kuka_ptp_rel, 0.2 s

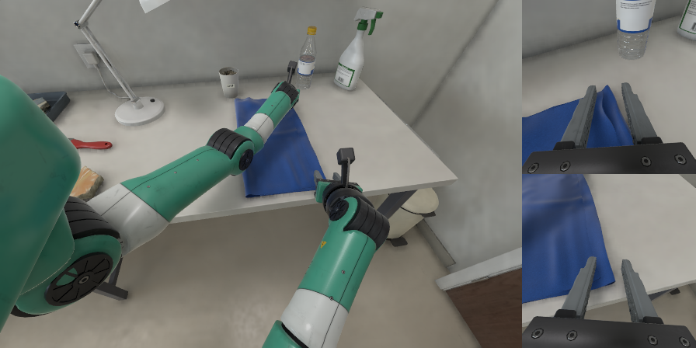R joints -46 72 34 -154 55 -30, 435 374 147, 26 79 -56, 95 -32 0, 37. L joints 46 68 35 150 46 33, 442 784 146, 30 84 -45, 94 -34 0, 37. Torso joints 60. Base. Head 80 50. Camera 213 75 553, 11 63 -77, 98 -17 0

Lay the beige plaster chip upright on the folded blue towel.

R: PTP_REL {A1 -0.47, A2 2.15, A3 1.24, A4 -1.88, A5 4.68, A6 2.00}
R: GRIP(38.2)
L: PTP_REL {A1 0.20, A2 3.18, A3 1.66, A4 3.87, A5 8.49, A6 -3.78}
L: GRIP(40.2)
